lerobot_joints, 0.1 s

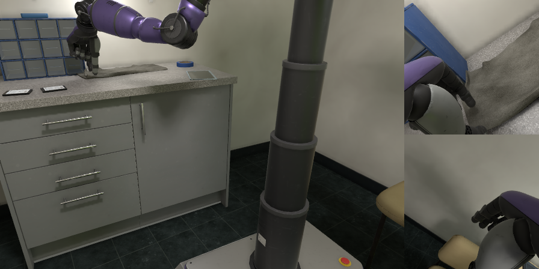R joints 70 5 -66 109 34 -114 78, 658 82 1328, 0 0 -100, 100 0 0, 168, tips 26 -18 216, 37 182 218, 7 183 219, -22 184 213, -49 181 180. L joints -25 8 129 82 35 -69 -29, -470 988 964, -1 7 -100, 14 -99 -7, 30, tips 26 -43 218, 26 -122 220, 11 -76 130, -17 -71 116, -37 -68 105. Torso joints 759. Camera -663 -636 1231, 43 82 -39, 89 -46 0
{"right_j1.pos": 69.7, "right_j2.pos": 4.8, "right_j3.pos": -66.0, "right_j4.pos": 108.5, "right_j5.pos": 34.1, "right_j6.pos": -114.2, "right_j7.pos": 77.5, "right_grip.pos": 100, "right_thumb_x.pos": 26.2, "right_thumb_y.pos": -18.5, "right_thumb_z.pos": 216.2, "right_index_x.pos": 36.9, "right_index_y.pos": 182.4, "right_index_z.pos": 218.3, "right_middle_x.pos": 6.9, "right_middle_y.pos": 183.1, "right_middle_z.pos": 219.3, "right_ring_x.pos": -21.9, "right_ring_y.pos": 183.8, "right_ring_z.pos": 212.8, "right_little_x.pos": -49.1, "right_little_y.pos": 180.7, "right_little_z.pos": 180.0, "left_j1.pos": -25.5, "left_j2.pos": 8.2, "left_j3.pos": 129.2, "left_j4.pos": 82.4, "left_j5.pos": 35.3, "left_j6.pos": -68.6, "left_j7.pos": -29.4, "left_grip.pos": 18, "left_thumb_x.pos": 25.9, "left_thumb_y.pos": -42.7, "left_thumb_z.pos": 217.7, "left_index_x.pos": 26.2, "left_index_y.pos": -121.6, "left_index_z.pos": 219.9, "left_middle_x.pos": 11.2, "left_middle_y.pos": -75.8, "left_middle_z.pos": 130.4, "left_ring_x.pos": -17.1, "left_ring_y.pos": -70.7, "left_ring_z.pos": 115.9, "left_little_x.pos": -37.4, "left_little_y.pos": -68.5, "left_little_z.pos": 104.6, "t1.pos": 758.9}

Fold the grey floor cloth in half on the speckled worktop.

{"right_j1.pos": 69.7, "right_j2.pos": 4.8, "right_j3.pos": -66.0, "right_j4.pos": 108.6, "right_j5.pos": 34.1, "right_j6.pos": -114.2, "right_j7.pos": 77.5, "right_grip.pos": 100, "right_thumb_x.pos": 26.1, "right_thumb_y.pos": -18.5, "right_thumb_z.pos": 216.2, "right_index_x.pos": 36.9, "right_index_y.pos": 182.3, "right_index_z.pos": 218.3, "right_middle_x.pos": 6.9, "right_middle_y.pos": 183.1, "right_middle_z.pos": 219.3, "right_ring_x.pos": -22.0, "right_ring_y.pos": 183.8, "right_ring_z.pos": 212.8, "right_little_x.pos": -49.1, "right_little_y.pos": 180.7, "right_little_z.pos": 180.0, "left_j1.pos": -24.8, "left_j2.pos": 7.7, "left_j3.pos": 128.7, "left_j4.pos": 81.0, "left_j5.pos": 35.4, "left_j6.pos": -66.1, "left_j7.pos": -30.4, "left_grip.pos": 17, "left_thumb_x.pos": 25.9, "left_thumb_y.pos": -44.8, "left_thumb_z.pos": 217.7, "left_index_x.pos": 25.9, "left_index_y.pos": -118.2, "left_index_z.pos": 219.8, "left_middle_x.pos": 11.0, "left_middle_y.pos": -76.0, "left_middle_z.pos": 129.9, "left_ring_x.pos": -17.1, "left_ring_y.pos": -70.7, "left_ring_z.pos": 116.2, "left_little_x.pos": -36.5, "left_little_y.pos": -68.6, "left_little_z.pos": 104.5, "t1.pos": 758.9}
